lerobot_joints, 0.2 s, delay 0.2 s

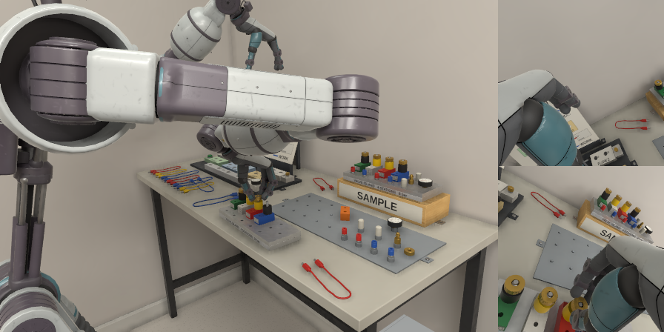R joints 94 31 -104 125 -145 97 -63, 554 -8 950, 4 0 -100, 95 -30 3, 16, tips 20 39 153, 34 74 154, 8 76 155. L joints 91 35 -45 102 52 -105 45, 752 159 1325, 0 0 -100, -100 0 0, 119, tips 22 14 152, 30 -130 154, 6 -130 154. Torso joints 534. Camera -126 -869 1372, 58 76 -29, 78 -62 -7
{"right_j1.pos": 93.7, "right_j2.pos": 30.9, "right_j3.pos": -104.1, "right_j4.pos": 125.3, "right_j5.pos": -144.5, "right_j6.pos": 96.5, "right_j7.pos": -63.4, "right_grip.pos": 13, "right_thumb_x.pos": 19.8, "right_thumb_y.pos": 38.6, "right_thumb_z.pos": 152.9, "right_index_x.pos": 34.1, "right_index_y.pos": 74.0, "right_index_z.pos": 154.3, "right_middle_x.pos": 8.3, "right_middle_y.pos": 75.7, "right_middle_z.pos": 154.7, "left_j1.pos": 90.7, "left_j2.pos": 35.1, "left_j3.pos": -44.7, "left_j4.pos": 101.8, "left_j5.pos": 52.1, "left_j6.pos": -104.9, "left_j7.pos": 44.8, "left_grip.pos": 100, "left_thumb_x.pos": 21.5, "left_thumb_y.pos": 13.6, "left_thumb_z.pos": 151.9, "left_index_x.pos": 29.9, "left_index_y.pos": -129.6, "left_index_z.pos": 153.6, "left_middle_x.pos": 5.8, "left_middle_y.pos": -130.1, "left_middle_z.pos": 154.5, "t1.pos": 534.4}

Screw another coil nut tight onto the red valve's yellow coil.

{"right_j1.pos": 95.7, "right_j2.pos": 18.4, "right_j3.pos": -103.8, "right_j4.pos": 111.1, "right_j5.pos": -116.4, "right_j6.pos": 115.9, "right_j7.pos": -19.2, "right_grip.pos": 1, "right_thumb_x.pos": 20.6, "right_thumb_y.pos": 45.5, "right_thumb_z.pos": 151.3, "right_index_x.pos": 33.2, "right_index_y.pos": 70.5, "right_index_z.pos": 153.2, "right_middle_x.pos": 9.1, "right_middle_y.pos": 71.9, "right_middle_z.pos": 152.8, "left_j1.pos": 90.7, "left_j2.pos": 35.1, "left_j3.pos": -44.7, "left_j4.pos": 101.8, "left_j5.pos": 52.1, "left_j6.pos": -105.0, "left_j7.pos": 44.8, "left_grip.pos": 100, "left_thumb_x.pos": 21.5, "left_thumb_y.pos": 13.6, "left_thumb_z.pos": 151.9, "left_index_x.pos": 29.9, "left_index_y.pos": -129.6, "left_index_z.pos": 153.6, "left_middle_x.pos": 5.8, "left_middle_y.pos": -130.1, "left_middle_z.pos": 154.5, "t1.pos": 534.3}
